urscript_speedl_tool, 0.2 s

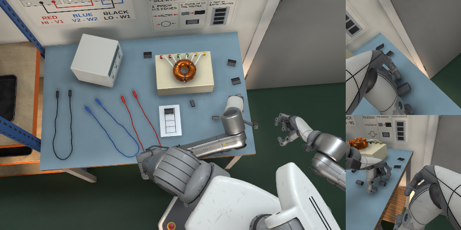R 384 1290 333, -58 82 -4, -7 0 100, 27, tips 15 21 122, 17 81 123, 7 47 80, -11 43 71. L 249 1379 446, 12 99 -1, -13 0 -99, 38, tips 14 -13 121, 16 -88 123, 7 -47 79, -11 -44 70. Base. Camera 1382, -2 95 30, 100 2 0

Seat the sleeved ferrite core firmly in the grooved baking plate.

speedl(in_tool([0.000, 0.000, 0.000, 0.00, 0.00, 0.00]), a=5) # right
rq_move(190) # right
set_thumb([0.000, 0.000, 0.000]) # right
set_index([0.000, 0.000, 0.000]) # right
set_middle([0.000, 0.000, 0.000]) # right
set_ring([0.000, 0.000, 0.000]) # right
speedl(in_tool([0.002, -0.001, -0.005, 0.00, 0.00, 0.00]), a=5) # left
rq_move(183) # left
set_thumb([0.001, -0.038, 0.003]) # left
set_index([0.005, 0.042, 0.001]) # left
set_middle([0.000, 0.000, 0.000]) # left
set_ring([0.000, 0.002, 0.001]) # left
set_base([0.000, 0.000, 0.00])
